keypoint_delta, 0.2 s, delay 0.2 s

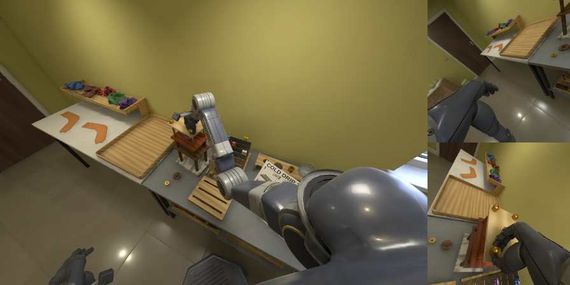R -111 475 545, 0 100 0, -54 0 84, 14, tips 13 31 124, 24 62 125, 6 58 124, -10 43 56, -22 42 51. L -381 605 27, -9 99 10, 67 13 -73, 96, tips 15 12 123, 21 -106 124, 4 -106 125, -13 -107 122, -28 -104 102. Base. Head -26 46. Camera 860, 0 72 70, 100 0 0

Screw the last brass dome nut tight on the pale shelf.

R498499499503500496498500505t500497500i500503500m500503500r500499500l501499500 L500500500499500499499500499t500500500 B500500500
